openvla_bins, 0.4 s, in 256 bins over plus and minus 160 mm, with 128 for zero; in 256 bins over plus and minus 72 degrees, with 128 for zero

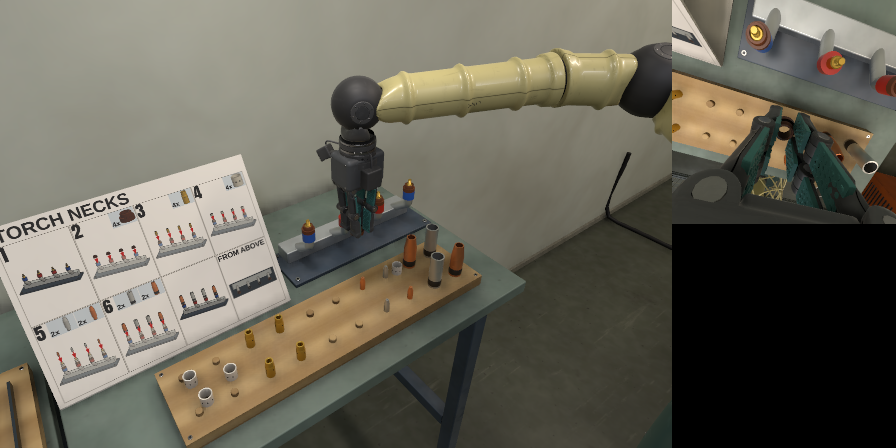R 40 -5 887, 2 82 58, 81 -35 47, 17. Camera 643, -2 -81 -58

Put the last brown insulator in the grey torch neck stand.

116 85 163 128 128 128 23
